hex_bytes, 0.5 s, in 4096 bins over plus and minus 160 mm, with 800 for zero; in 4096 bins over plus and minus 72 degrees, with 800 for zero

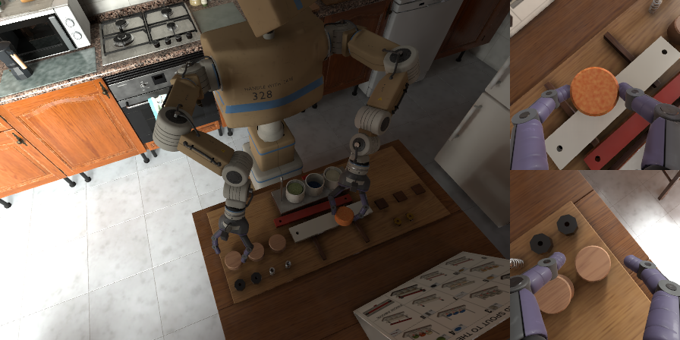R -138 875 292, -17 85 -50, -94 0 33, 70, tips 0 -44 146, 0 43 147. L 230 854 408, -19 81 -56, -94 0 33, 50, tips 0 33 146, 0 -33 146. Base. Camera 963, -6 82 57, 100 7 0

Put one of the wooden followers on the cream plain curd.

800800800800800800718800800800800800800660BFE510800800800B82800800800800800800800800800
